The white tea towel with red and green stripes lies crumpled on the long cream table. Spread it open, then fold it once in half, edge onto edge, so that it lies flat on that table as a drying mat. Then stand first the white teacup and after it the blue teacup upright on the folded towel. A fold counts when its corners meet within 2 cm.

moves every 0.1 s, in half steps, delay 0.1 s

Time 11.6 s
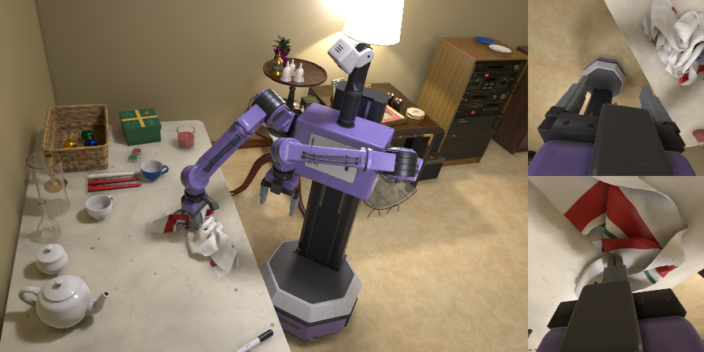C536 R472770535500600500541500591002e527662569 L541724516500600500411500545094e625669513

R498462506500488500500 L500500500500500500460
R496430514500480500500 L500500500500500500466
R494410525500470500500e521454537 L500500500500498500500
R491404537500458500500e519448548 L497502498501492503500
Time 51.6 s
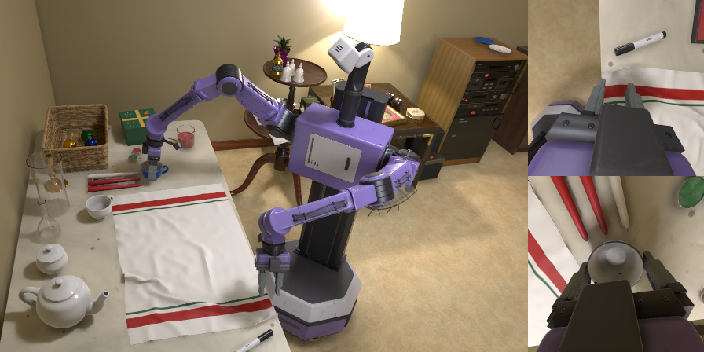C536 R419767606487599498481500598094e492659606 L538755454502591459401497487038e613691510

R500500500500500500487
hold
hold
hold
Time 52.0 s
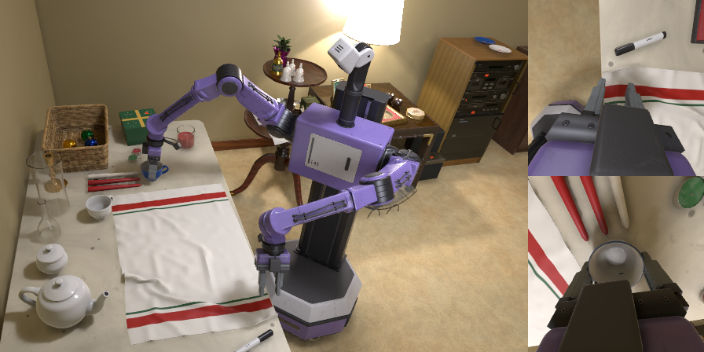C536 R419767606487599498481500598087e492659606 L538755454502591459401497487038e613691510

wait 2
R500488507499500502500
R499476516499502502500
R498472541499504502500
R499476566500508500500e504488524
R499486587500510500500e497494534
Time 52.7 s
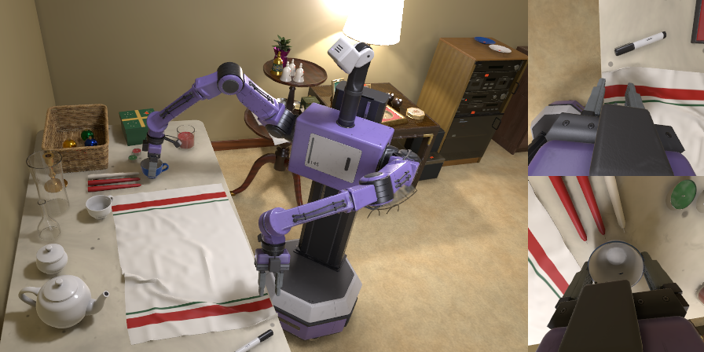C536 R419764609486599497482500598087e493658608 L537755454503591459401497487038e612691510

R497494598500512500500
R497500602500512500500
R497500602500512500500
R498500600500512500500
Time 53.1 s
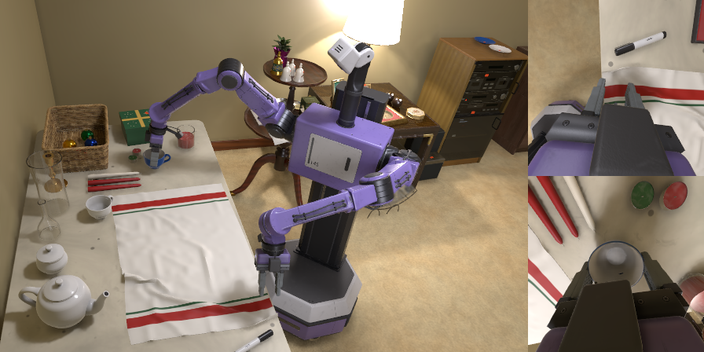C536 R418763624486599498488500599087e492657614 L537755455502591459401497487038e613691510

R498502596500512500500
R497508579
R499514558
R500520533
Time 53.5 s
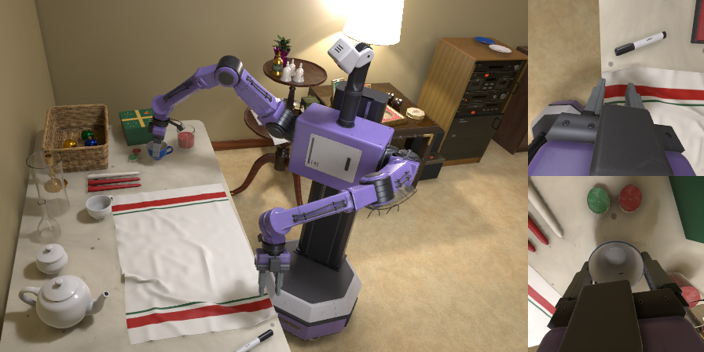C536 R418763640486599498494501600087e490658622 L538755455502591459401497487038e613691510

R500518514
R500514504
hold
hold
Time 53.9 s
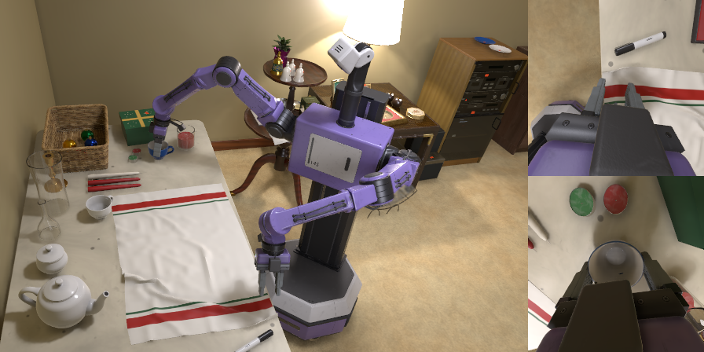C536 R418767645486599499495501600087e488660625 L537755455502591459401497487038e613691510

hold
R500502500500500500510
hold
hold
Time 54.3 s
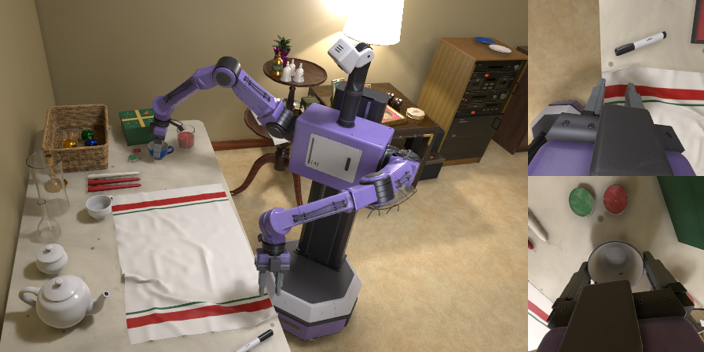C536 R417767645486599499495500600094e488660625 L538755454502591459401497487038e613691510

hold
R503498499
hold
R503496499
R509486501
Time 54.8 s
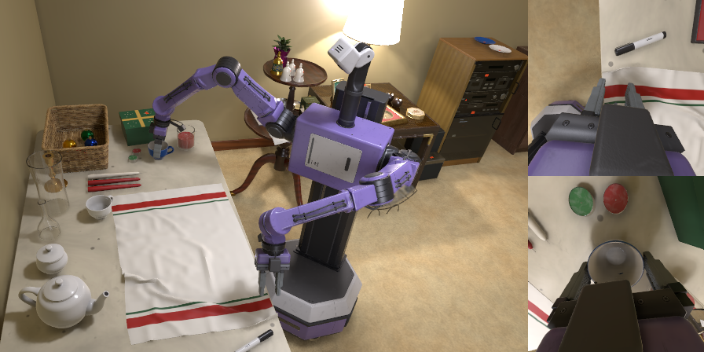C536 R418767644486599499495500600094e488660625 L538755455502591459401497487038e613691510

R519472500
R527448498e533464478
R534428495501502498500e541458462
R542414486500510496500e550454451
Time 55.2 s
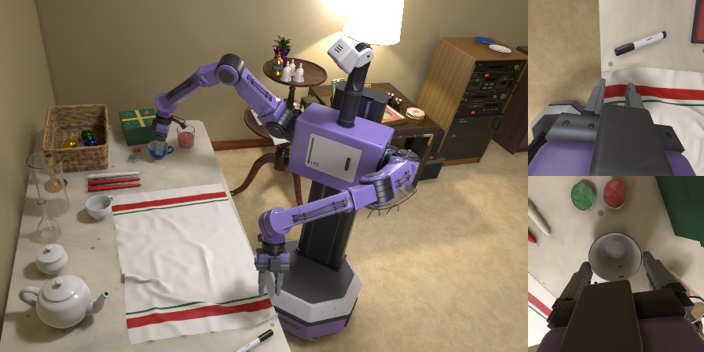C536 R421762644486599499495500600094e491657624 L537755455503591459401497487038e612691510

R554414475498520489500e555456450
R577436461494540480500
R600460450490560470500
R617480442487574464500
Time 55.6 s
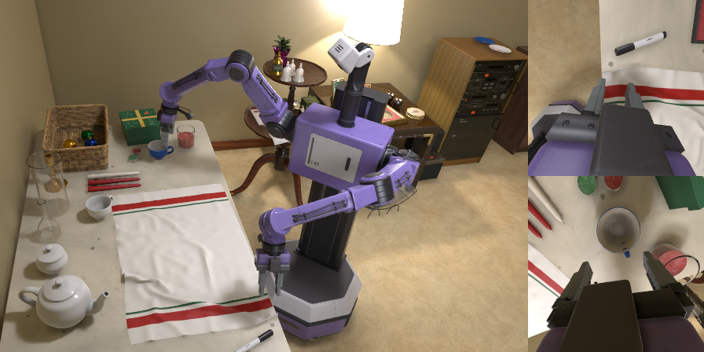C536 R430749640492600499509502600094e500650616 L538755455503591459401497487038e612691510

R622490435486578463500
R622496435485580460500
R619504431484578462500
R619516428485568467500e541488469
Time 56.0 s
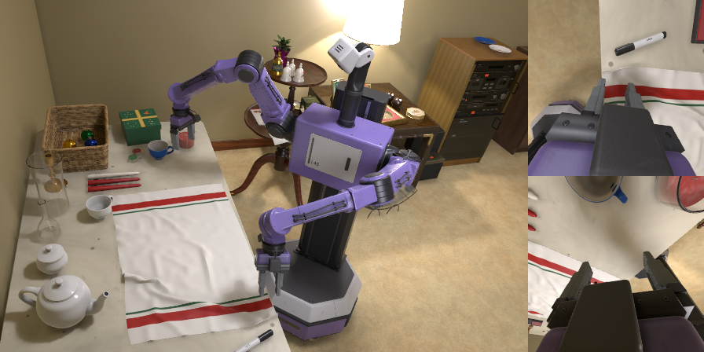C536 R450747630510599490552503586094e508646608 L538755454502591459401497487038e612691510

R617528423486556477500e545492451
R614540421486548484500e548494450
R611546419488544490500e547494463
R605552420488542490500e542490482
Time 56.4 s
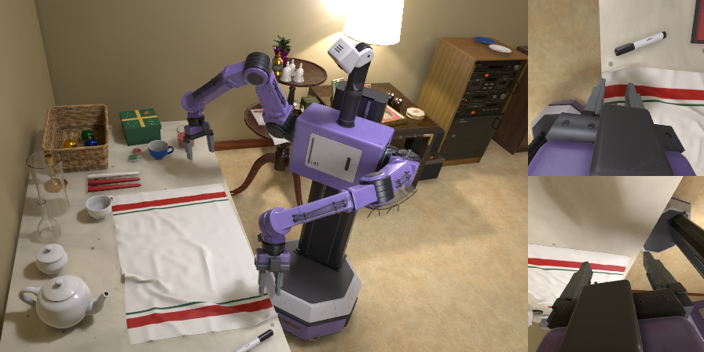C536 R469752617517596478577501564094e515644601 L538755454502591459401497487038e612691510

R599552426488540490500e535490494
R583544439489532491500e523492498
R562532454492524495500e515498491
R535518475e509500489
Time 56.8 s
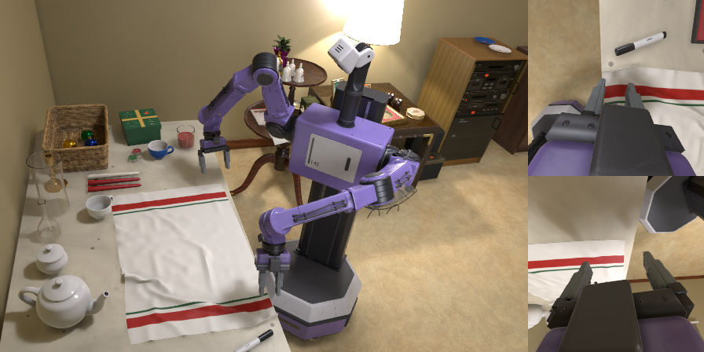C536 R485760605516593468589500546094e522643598 L538755455502591459401497487038e612691510

R516508489
hold
hold
hold
R501510498501500498460 L504516498503496499500
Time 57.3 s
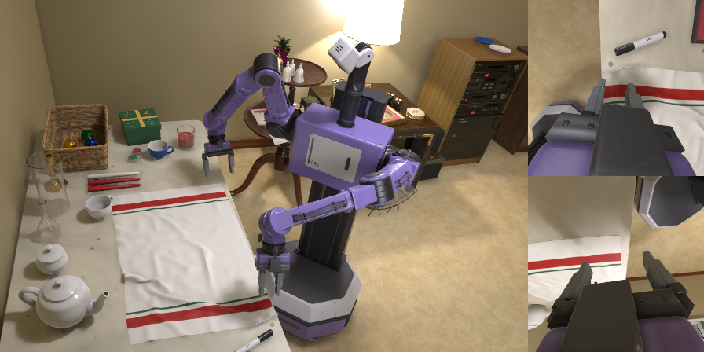C536 R488761603515593466591500542094e523643597 L538755455502591459401497487038e612691510

R500522496501500498460 L509534496508490498500
R502542494499500497460 L514564492514484497500
R501552491498500499485 L518582490518478495500
R502554494 L517582492517480496500
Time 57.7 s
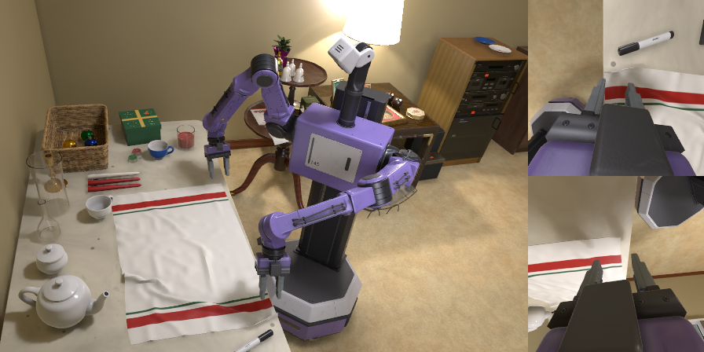C536 R488764602516593466591500542049e520644597 L539759454505593462402498482038e611695510

R500544496 L513570494511484498500
R501534498 L508552498506492499500
R502526501 L506540499
R502516501 L500524500
